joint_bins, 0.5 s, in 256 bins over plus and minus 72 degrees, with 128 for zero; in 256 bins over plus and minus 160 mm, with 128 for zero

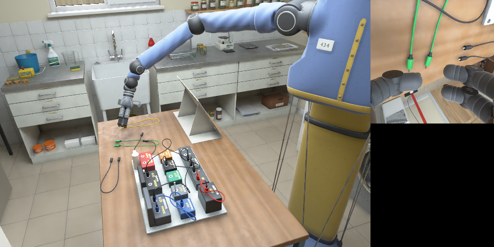R joints -6 84 -22 73 -32 24 27, 632 -902 100, 54 24 -81, 44 74 51, 26, tips 0 -25 158, 15 24 160, -15 24 160. Torso joints 947. Base. Camera 1306 315 871, -60 -62 -50, -70 71 -3

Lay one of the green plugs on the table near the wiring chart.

160 119 118 122 93 101 117 43 128 128 128 128 128 128 128 128 128 128 128 128 128
